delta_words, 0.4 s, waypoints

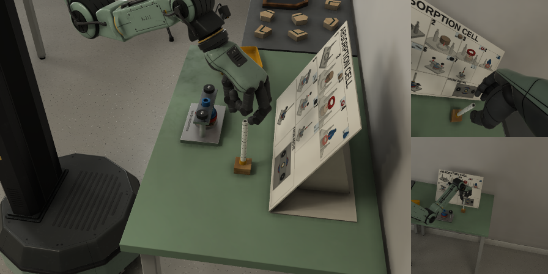R 79 671 862, 0 100 0, 80 0 -60, 36, tips 19 29 148, 31 84 150, 8 83 149, -13 48 80. Camera 851, -1 66 76, 100 1 0

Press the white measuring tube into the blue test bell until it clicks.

R down 15 tipaway 0 open 1t500499500i500501500m500500500r500500499
